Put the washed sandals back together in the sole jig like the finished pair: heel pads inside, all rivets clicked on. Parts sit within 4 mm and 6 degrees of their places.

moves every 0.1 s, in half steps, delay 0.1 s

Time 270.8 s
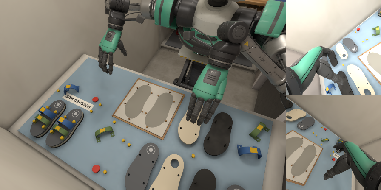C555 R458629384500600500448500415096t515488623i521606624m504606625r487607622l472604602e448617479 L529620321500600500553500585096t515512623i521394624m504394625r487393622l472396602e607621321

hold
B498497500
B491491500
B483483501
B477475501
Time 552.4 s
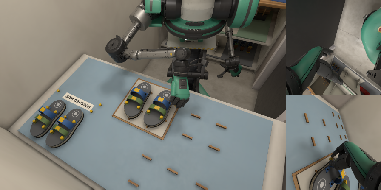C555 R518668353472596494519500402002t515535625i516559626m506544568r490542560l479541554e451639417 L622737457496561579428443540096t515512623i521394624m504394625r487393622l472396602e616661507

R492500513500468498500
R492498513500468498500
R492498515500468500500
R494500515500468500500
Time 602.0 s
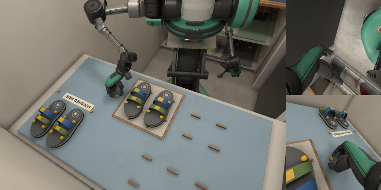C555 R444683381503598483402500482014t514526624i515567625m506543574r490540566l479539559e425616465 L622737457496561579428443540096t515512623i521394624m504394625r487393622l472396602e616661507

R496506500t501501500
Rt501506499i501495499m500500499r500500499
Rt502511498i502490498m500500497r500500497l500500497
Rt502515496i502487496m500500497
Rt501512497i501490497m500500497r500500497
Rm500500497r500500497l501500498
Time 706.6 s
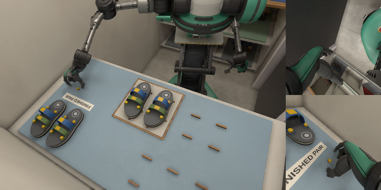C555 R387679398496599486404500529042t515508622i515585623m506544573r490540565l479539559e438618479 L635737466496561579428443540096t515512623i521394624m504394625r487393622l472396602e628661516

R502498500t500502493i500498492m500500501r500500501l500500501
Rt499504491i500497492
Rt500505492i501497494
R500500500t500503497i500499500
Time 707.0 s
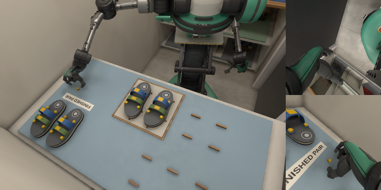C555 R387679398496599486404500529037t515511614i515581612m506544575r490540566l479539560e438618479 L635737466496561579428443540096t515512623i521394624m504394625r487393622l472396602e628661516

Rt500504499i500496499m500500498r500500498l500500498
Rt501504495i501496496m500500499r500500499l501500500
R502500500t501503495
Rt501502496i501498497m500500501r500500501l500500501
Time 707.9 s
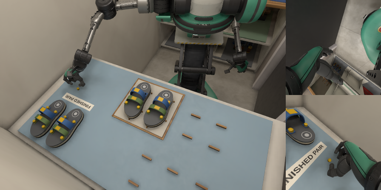C555 R387679398496599486404500529024t516519607i517573607m506543574r490541566l479539560e438618479 L635737466496561579428443540096t515512623i521394624m504394625r487393622l472396602e628661516

Rt501504499i501495500m500501500r500499500l500501500
R502498498t501503500m500500501r500500501
Rt501503501i500497501
Rt500503500
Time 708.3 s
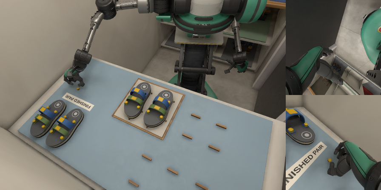C555 R388679398496599486404500529017t517523606i517568608m506543574r490540566l478540560e438618479 L635737466496561579428443540096t515512623i521394624m504394625r487393622l472396602e628661516

R500500500t500503500
Rt500499499i500498499
Rt501501499i501496498m500500498r500500498l501500498
Rt500499500i500499500m500501500r499500500l501499500
Rt500502500i500498500m500500499r500500499l500500499
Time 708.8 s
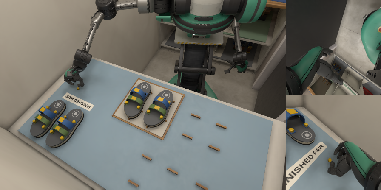C555 R388679398496599486404500529013t517526606i518565607m506543573r490541565l479540559e438618479 L635737466496561579428443540096t515512623i521394624m504394625r487393622l472396602e628661516

Rt500501501i500502501m500500501r500500501l500500501
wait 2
R500510500504500502500
R500518498
R500522498504500502500
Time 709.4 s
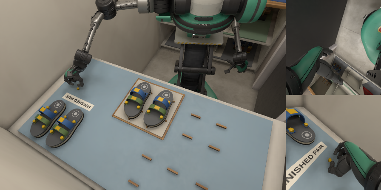C555 R388681398495599488404499529013t517527607i518567608m506543574r490540566l479539560e438618478 L635737466496561579428443540096t515512623i521394624m504394625r487393622l472396602e628661516

R500522500502500500500
R500518502
R500514500
R500510500
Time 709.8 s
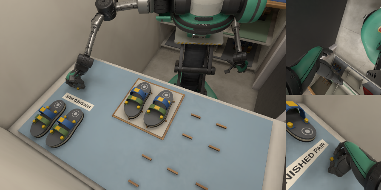C555 R387685398495599489404498529013t517527607i518567608m506543574r490540566l479539560e438618476 L635737466496561579428443540096t515512623i521394624m504394625r487393622l472396602e628661516

hold
R498502500
hold
hold
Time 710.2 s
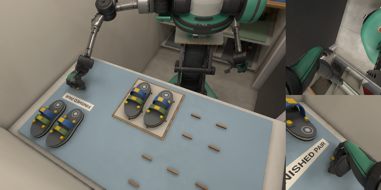C555 R387686398495599489404498529013t517527607i518567608m506543574r490540566l479539560e438619476 L635737466496561579428443540096t515512623i521394624m504394625r487393622l472396602e628661516

hold
R502502500
R504506500
R502508500
R502506500
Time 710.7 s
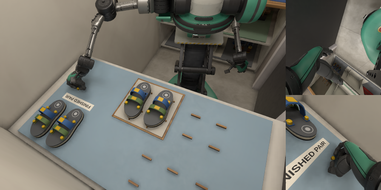C555 R388688398495599489404498529013t517527607i518567608m506543574r490540566l479539560e438619476 L635737466496561579428443540096t515512623i521394624m504394625r487393622l472396602e628661516

R500504500
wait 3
R500504498t500503500i500497500
Rt500505500i500495500
R498504500i500495500
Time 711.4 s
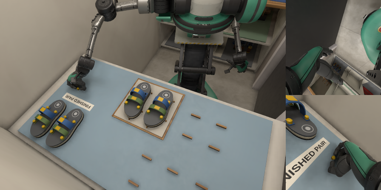C555 R388688398495599489404499529011t517528606i518565608m506543574r490540566l479539560e438619476 L635737466496561579428443540096t515512623i521394624m504394625r487393622l472396602e628661516

Ri500495500
Ri500495500
Rt500501500i500495500
Rt500502500i500495500
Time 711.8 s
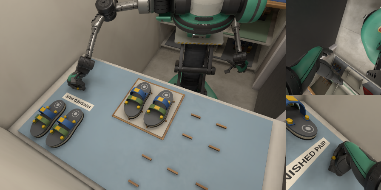C555 R388688398495599489404498529004t517532606i518559608m506543574r490540566l479539560e438619476 L635737466496561579428443540096t515512623i521394624m504394625r487393622l472396602e628661516

Rt500499500i500499500
Rt501502499i501498498m500500498r500500498l500500498
Rt501503499m500500497r500500497
R500500500t500504499i500497499m500500497l501500497
R500494498i500496499m500500497r500500497
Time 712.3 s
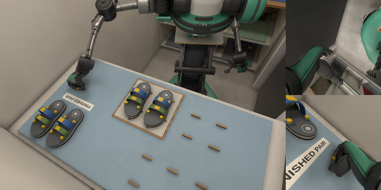C555 R388688398495599489404498529002t518533606i519558607m506543572r490540564l479539558e438619476 L635737466496561579428443540096t515512623i521394624m504394625r487393622l472396602e628661516

R500488498m500500497r500500497l501501498
R500486498m500500497r500500497l500500498
R500490500
Rm500500497r500500497l500500498
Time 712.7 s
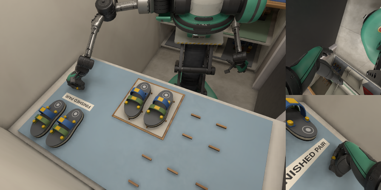C555 R387686397495599489404498529002t518534606i518558608m506543568r490540561l479540555e438619476 L635737466496561579428443540096t515512623i521394624m504394625r487393622l472396602e628661516

hold
hold
R514500502m500501498r500501499l500501499
R532500504
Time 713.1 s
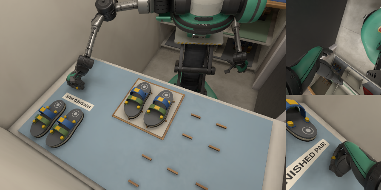C555 R388686397495599489404498529002t518534606i518558608m506543566r490540558l479540553e438619476 L635737466496561579428443540096t515512623i521394624m504394625r487393622l472396602e628661516

R550498504
R562498505500502500500r499501499
R568498504498504500500
R568498506
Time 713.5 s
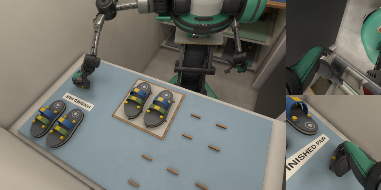C555 R399686398494599488404498530003t518534606i518558608m506544564r490541558l478541553e438619480 L635737466496561579428443540096t515512623i521394624m504394625r487393622l472396602e628661516

R566498508500504498500
R566498508500504498500
R566498506498504498500
R568500504498504498500
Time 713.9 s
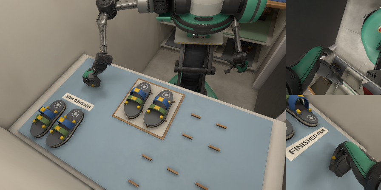C555 R413685400494599487405499532003t518534606i518558608m506544564r490542557l478541553e438619481 L635737466496561579428443540096t515512623i521394624m504394625r487393622l472396602e628661516

R570500502498504498500
R570500502500504498500
R568500504500504498500
R566502506498504500500
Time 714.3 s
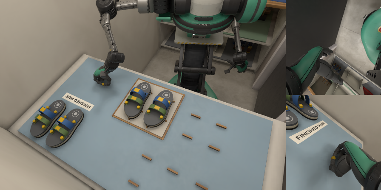C555 R428685401495599486406500535003t518534606i518558608m506544564r490542557l478541553e438619479 L635737466496561579428443540096t515512623i521394624m504394625r487393622l472396602e628661516

R564502506498504500500e498492482
R564500506500504498500
R552498504
R538500505500502498500
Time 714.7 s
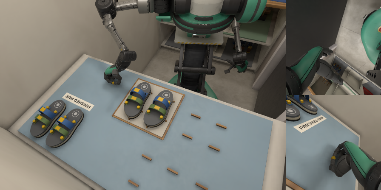C555 R442685402494599485407500538003t518534606i518558608m506544564r490542557l478541553e438618475 L635737466496561579428443540096t515512623i521394624m504394625r487393622l472396602e628661516

R518498500
R506500501
hold
hold
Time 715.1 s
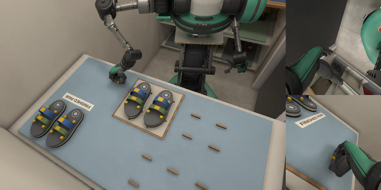C555 R445685402495599485408501538003t518534606i518558608m506544564r490542557l478541553e438618474 L635737466496561579428443540096t515512623i521394624m504394625r487393622l472396602e628661516

R508492497
R519484494498502500500
R529478489496504500500
R534474488496504502500
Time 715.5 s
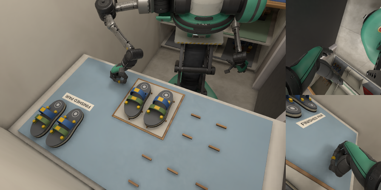C555 R449683401495599484408502540003t518534606i518558608m506544564r490542557l478541553e438618472 L635737466496561579428443540096t515512623i521394624m504394625r487393622l472396602e628661516

R538470484496504500500
R541470481496502500500
R541474479e507482459
R541480477
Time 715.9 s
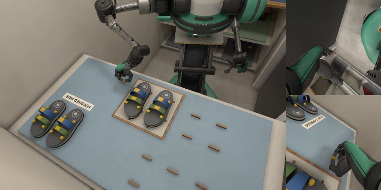C555 R457677397494598481409503541003t518534606i518558608m506544564r490542557l478541553e439615465 L635737466496561579428443540096t515512623i521394624m504394625r487393622l472396602e628661516

R541484475
R543488475
R545494473
R546498469
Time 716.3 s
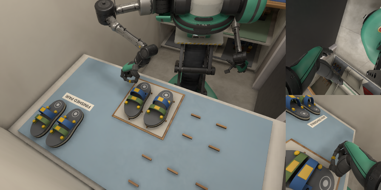C555 R466674392494598481409502541003t518534606i518558608m506544564r490542557l478541553e442613455 L635737466496561579428443540096t515512623i521394624m504394625r487393622l472396602e628661516

R544500467
R544500467
R544500469
R542500471
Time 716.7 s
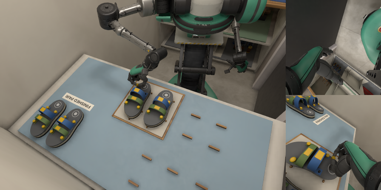C555 R476674385494598482409502541003t518534606i518558608m506544564r490542557l478541553e447612443 L635737465496561579428443540096t515512623i521394624m504394625r487393622l472396602e628661516

R536502468e527492457
R529504463
R518504466
R509508475
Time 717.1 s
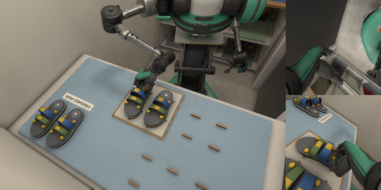C555 R482675377494598482409502541003t518534606i518558608m506544564r490542557l478541553e452611435 L635737466496561579428443540096t515512623i521394624m504394625r487393622l472396602e628661516

R502504486
hold
hold
R502500500
